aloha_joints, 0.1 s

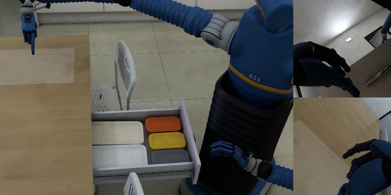R joints -23 90 37 55 123 -87 -80, 512 -998 271, 1 0 -100, 71 71 0, 85, tips 15 -27 138, 15 111 142, 6 34 80, -9 31 71. L joints 49 56 -101 132 -116 -41 148, 367 -9 74, 39 -87 -31, -13 28 -95, 35, tips 15 -16 144, 23 -67 142, 6 -67 142, -10 -67 138. Torso joints 230. Camera 1455 375 1431, -59 -42 -69, -62 79 5
[0.860, 0.986, -1.764, 2.303, -2.024, -0.716, 2.579, 0.30, 0.015, -0.016, 0.144, 0.023, -0.067, 0.142, 0.006, -0.067, 0.142, -0.010, -0.067, 0.138, -0.403, 1.570, 0.642, 0.958, 2.155, -1.515, -1.400, 0.73, 0.015, -0.027, 0.138, 0.015, 0.111, 0.142, 0.006, 0.034, 0.080, -0.009, 0.031, 0.071, 0.230]

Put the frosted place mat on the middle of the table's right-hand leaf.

[0.860, 0.985, -1.764, 2.302, -2.024, -0.717, 2.579, 0.31, 0.015, -0.016, 0.144, 0.023, -0.066, 0.142, 0.006, -0.066, 0.142, -0.010, -0.067, 0.138, -0.306, 1.493, 0.739, 1.052, 2.000, -1.611, -1.292, 0.73, 0.015, -0.028, 0.139, 0.015, 0.111, 0.143, 0.007, 0.035, 0.080, -0.009, 0.032, 0.070, 0.230]
